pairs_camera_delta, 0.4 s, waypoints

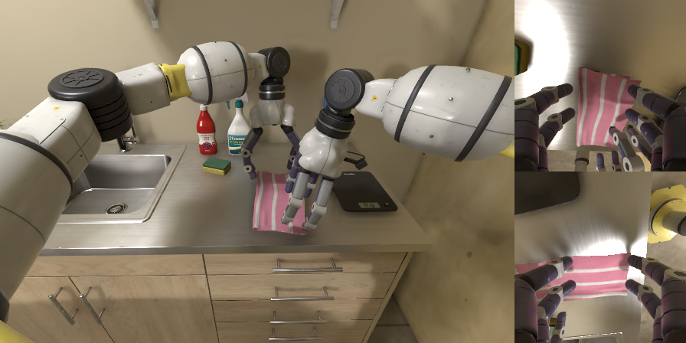R 119 94 698, -24 80 55, -17 52 -84, 114, tips 29 -70 234, 29 70 235, -29 70 234, -29 -69 235. L 53 -11 841, 3 92 39, 100 -6 6, 114, tips 29 70 235, 29 -71 234, -29 -70 234, -29 70 234. Camera 1408, 0 -84 -54

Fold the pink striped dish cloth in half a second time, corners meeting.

R: position x=+0 y=+0 z=+1 rotation rx=-0.1 ry=+0.0 rz=-0.1 grip=+1 thumb thumb_x=+0 thumb_y=+0 thumb_z=+0 index index_x=+0 index_y=+1 index_z=+0 middle middle_x=+0 middle_y=+1 middle_z=+0 ring ring_x=+0 ring_y=-1 ring_z=+0 | L: position x=-29 y=-1 z=-20 rotation rx=-3.2 ry=-13.2 rz=-11.4 grip=-1 thumb thumb_x=+0 thumb_y=+0 thumb_z=+0 index index_x=+0 index_y=+1 index_z=+0 middle middle_x=+0 middle_y=+0 middle_z=+0 ring ring_x=+0 ring_y=+0 ring_z=+0
